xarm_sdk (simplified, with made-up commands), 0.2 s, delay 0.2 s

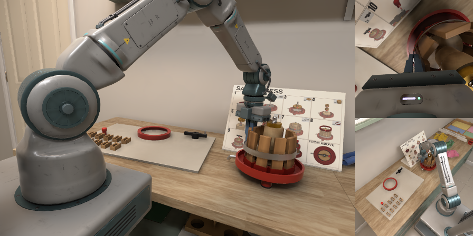R 563 -295 100, -2 -3 -100, -57 -82 3, 3. Base. Camera -193 -337 344, 89 38 -24, 40 -91 4
arm.set_servo_cartesian([562.5, -295.4, 99.7, 178.2, 0.0, -34.5])
arm.set_gripper_position(24)
base.move(0.0, 0.0, 0.0)

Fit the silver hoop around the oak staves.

arm.set_servo_cartesian([561.9, -296.2, 95.1, 178.6, 0.1, -34.5])
arm.set_gripper_position(0)
